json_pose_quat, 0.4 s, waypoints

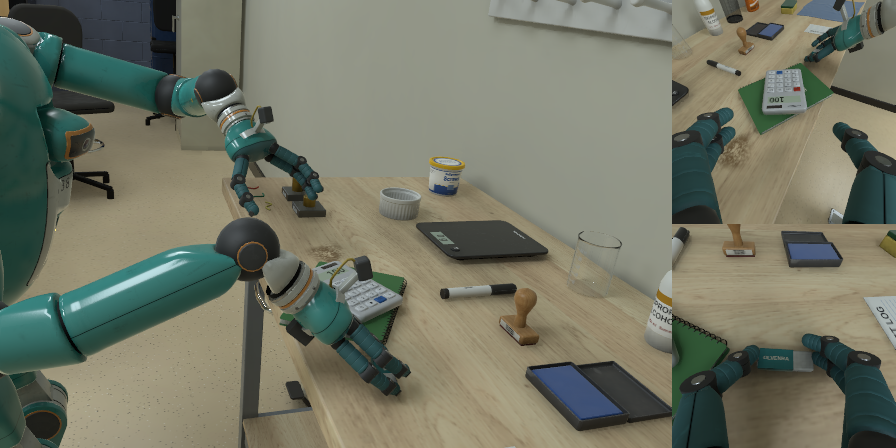R 560 -531 19, 75 -14 -64, -9 -99 10, 51, tips 0 -36 145, 12 27 146, -12 38 147. L 495 -205 126, 39 -69 -60, -90 -43 -9, 110, tips 0 64 145, 12 -63 147, -12 -63 146. Camera 263 -1123 454, 31 88 -36, 95 -30 9
{"right": {"position": [0.560, -0.531, 0.019], "rotation": [0.067, 0.906, -0.019, 0.418], "gripper": 0.051, "thumb": [0.000, -0.036, 0.145], "index": [0.012, 0.027, 0.146], "middle": [-0.012, 0.038, 0.147]}, "left": {"position": [0.495, -0.205, 0.126], "rotation": [0.203, 0.748, -0.493, 0.396], "gripper": 0.110, "thumb": [0.000, 0.064, 0.145], "index": [0.012, -0.063, 0.147], "middle": [-0.012, -0.063, 0.146]}}

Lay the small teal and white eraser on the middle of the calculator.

{"right": {"position": [0.560, -0.529, 0.049], "rotation": [0.057, 0.906, -0.005, 0.418], "gripper": 0.036, "thumb": [0.000, -0.028, 0.144], "middle": [-0.012, 0.027, 0.146]}, "left": {"index": [0.012, -0.063, 0.146], "middle": [-0.012, -0.064, 0.147]}}
